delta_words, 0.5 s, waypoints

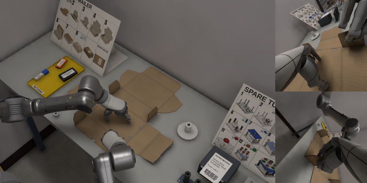R -87 1146 683, 25 87 42, -70 -14 70, 14, tips 17 37 133, 25 67 135, 7 67 134, -11 43 70. L -90 1184 829, 0 100 0, -100 0 6, 53, tips 11 -3 134, 16 -97 136, 7 -47 80, -11 -43 71. Base. Camera 1202, 0 76 65, 100 0 0

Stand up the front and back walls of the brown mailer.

R down 11 near 1 tipaway 1 tipright 1 open 9t499494502i500503501m500503501r500500502 L left 1 down 9 away 1 tipleft 2 close 19t500487500i500510500m500500497r500499497 B500500500
